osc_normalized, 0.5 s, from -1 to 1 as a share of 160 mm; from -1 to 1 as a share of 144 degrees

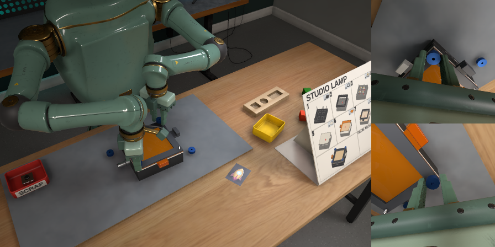R 540 -187 87, 0 0 -100, 83 -55 0, 27. L 426 -24 87, -1 0 -100, 94 34 -1, 27. Base. Camera 1107 -466 828, -56 46 -69, 64 77 -1

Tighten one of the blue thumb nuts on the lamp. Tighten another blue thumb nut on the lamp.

[0.001, 0.003, 0.003, -0.001, 0.002, 0.376, 0.32, -0.002, -0.005, -0.001, 0.003, 0.003, 0.376, 0.32, 0.000, 0.000, 0.000]
